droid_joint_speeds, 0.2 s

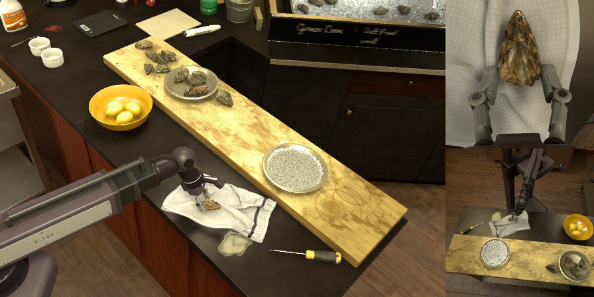R joints 54 37 41 -18 -77 -126, 356 -522 -8, -11 -36 -93, -96 27 0, 39. Torso joints 673. Camera -454 -525 1093, 69 -3 -72, 2 -100 6

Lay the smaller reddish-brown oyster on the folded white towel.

[-0.01, -0.002, -0.002, -0.04, 0.02, 0.02, 0.62, -0.015]
